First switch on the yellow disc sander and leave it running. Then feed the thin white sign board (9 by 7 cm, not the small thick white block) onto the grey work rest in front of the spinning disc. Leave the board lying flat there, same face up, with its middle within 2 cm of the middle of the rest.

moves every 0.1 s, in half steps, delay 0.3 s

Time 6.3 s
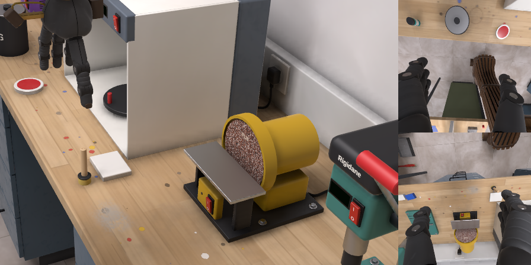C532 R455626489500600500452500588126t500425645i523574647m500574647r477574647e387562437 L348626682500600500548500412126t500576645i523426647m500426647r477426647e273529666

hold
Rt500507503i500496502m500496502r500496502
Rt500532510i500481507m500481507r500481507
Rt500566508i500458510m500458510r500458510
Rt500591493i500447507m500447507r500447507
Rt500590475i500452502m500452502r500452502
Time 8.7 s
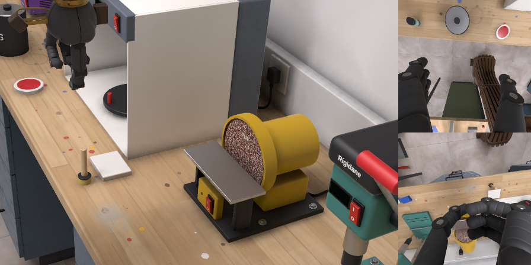C532 R457629491498599511461489591000t500500645i523511608m500511608r477511608e389568435 L348626683500600500548500412126t500576645i523426647m500426647r477426647e273529666

R538548513541538512500
R538548513539540511500
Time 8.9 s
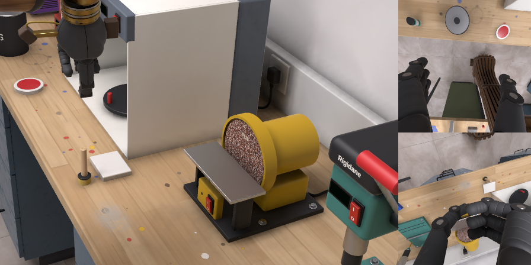C532 R461633493496597522470478593000t500500645i523511608m500511608r477511608e390570435 L348626682500600500548500412126t500576645i523426647m500426647r477426647e273529666

R538548513539540511500
R536548512539538511500
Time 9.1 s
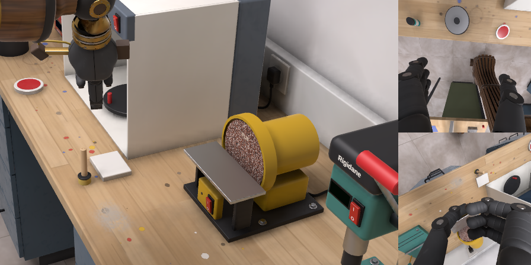C532 R466640495497591542489458590000t500500645i523511608m500511608r477511608e391582433 L348626682500600500548500412126t500576645i523426647m500426647r477426647e273529666

R536548512540540509500
R536548512541540507500e491570491
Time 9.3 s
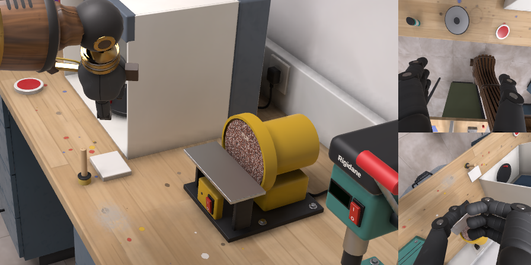C532 R469644496500585552502448585000t500500645i523511608m500511608r477511608e391586432 L348626682500600500548500412126t500576645i523426647m500426647r477426647e273529666

R534546511541540507500e489550495
R531544509541540507500
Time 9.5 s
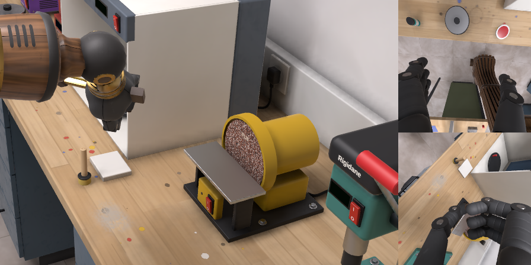C532 R475651498506574567520434572000t500500645i523511608m500511608r477511608e391596431 L348626682500600500548500412126t500576645i523426647m500426647r477426647e273529666

R529544509540540505500
R524542506540542505500
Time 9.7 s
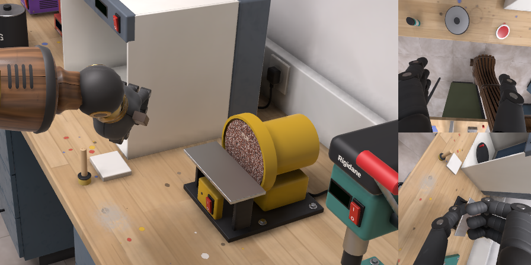C532 R479656500515563576532424556000t500500645i523511608m500511608r477511608e390602430 L348626682500600500548500412126t500576645i523426647m500426647r477426647e274529666

R522540505539544506500
R524542506536544507500 L500498500
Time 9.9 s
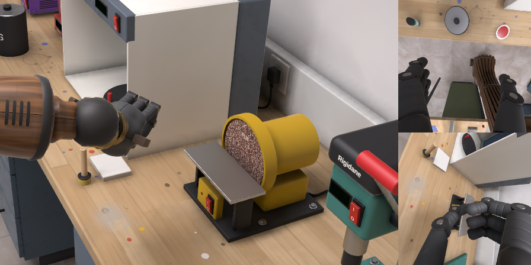C532 R483661501525551582542418538000t500500645i523511608m500511608r477511608e388610430 L348626682500600500548500412126t500576645i523426647m500426647r477426647e273529666

R524542506536544507500 L502500501
R521538507535544509500
